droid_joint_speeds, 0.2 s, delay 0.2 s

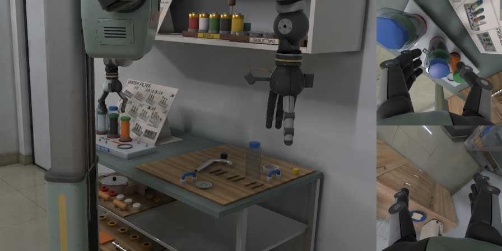R joints 116 53 -126 115 -70 7 59, 468 -300 363, 0 0 -100, 0 100 0, 126, tips 0 -75 145, 23 74 147, 0 74 147, -23 74 147. L joints -18 48 121 32 40 -83 28, -155 802 166, 3 -3 -100, 100 -5 4, 72, tips 0 46 145, 23 -43 146, 0 -44 147, -23 -44 147. Torso joints 946. Base. Camera 288 -1331 614, -4 97 -23, 100 4 2

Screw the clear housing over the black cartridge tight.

[0.00, 0.00, 0.00, 0.00, 0.00, 0.00, 0.00, 0.00, 0.000, 0.000, 0.000, 0.000, 0.000, 0.000, 0.000, 0.000, 0.000, 0.000, 0.000, 0.000, 0.00, 0.19, 0.38, -0.22, 0.46, 0.38, 1.48, 0.43, 0.000, 0.000, 0.000, 0.000, 0.000, 0.000, 0.000, 0.000, 0.000, 0.000, 0.000, 0.000, 0.000, 0.000, 0.000, 0.00]
